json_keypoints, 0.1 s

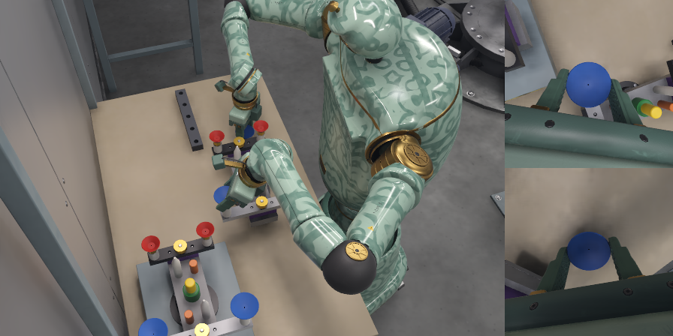R 350 -144 31, 0 0 -100, -55 -84 -1, 53. L 443 160 168, 45 -20 -87, -40 -92 0, 53. Base. Camera 503 857 1223, -10 -59 -80, -99 16 1
{"right": {"points": [349.6, -144.4, 150.9, 370.1, -113.5, 31.1, 330.2, -174.4, 30.7]}, "left": {"points": [388.4, 183.9, 272.7, 428.1, 126.7, 168.3, 457.5, 193.8, 168.4]}, "base": [0.0, 0.0, 0.000]}

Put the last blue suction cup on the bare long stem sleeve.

{"right": {"points": [350.1, -144.2, 150.4, 367.2, -118.4, 30.5, 334.0, -169.2, 30.2]}, "left": {"points": [389.1, 183.7, 259.1, 430.1, 132.6, 154.1, 454.4, 188.2, 154.0]}, "base": [-0.1, 0.0, 0.000]}
